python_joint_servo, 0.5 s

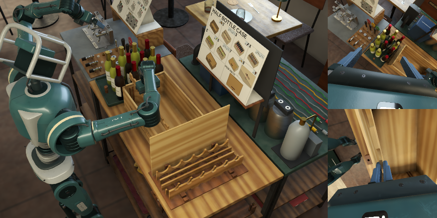R joints 97 23 -95 84 -82 85 -23, 507 -65 241, 0 7 -100, 99 -11 0, 7. L joints 142 57 -97 113 91 -102 -109, 432 285 527, 61 22 -76, 34 -94 0, 110. Torso joints 505. Base. Camera -179 -1156 1483, 41 57 -72, 81 -59 0
right.servo_j([1.691, 0.399, -1.654, 1.461, -1.426, 1.485, -0.403])
right.gripper.move(0.007)
left.servo_j([2.481, 0.987, -1.699, 1.975, 1.594, -1.773, -1.901])
left.gripper.move(0.110)
torso.move(0.505)
base.move(0.000, 0.000, 0.000)

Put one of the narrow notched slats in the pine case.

right.servo_j([1.666, 0.394, -1.695, 1.463, -1.451, 1.442, -0.399])
right.gripper.move(0.000)
left.servo_j([2.481, 0.989, -1.699, 1.977, 1.594, -1.772, -1.901])
